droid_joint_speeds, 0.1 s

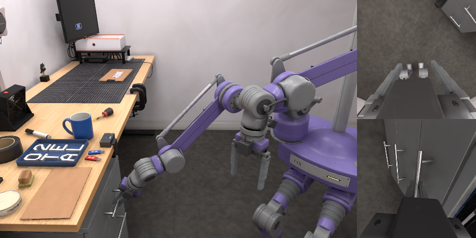R joints 18 64 120 -26 55 -48, 626 -513 22, 28 -52 -81, 58 -58 57, 12. L joints -27 18 96 -5 79 27, 439 -58 304, 0 0 -100, 0 -100 0, 80. Torso joints 130. Camera 1007 260 801, -61 -65 -44, -73 69 -1

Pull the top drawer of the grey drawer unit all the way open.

[-0.02, -0.14, 0.16, 0.04, 0.06, -0.02, 0.93, 0.00, -0.02, 0.00, 0.00, -0.01, 0.00, 0.00, -0.001]
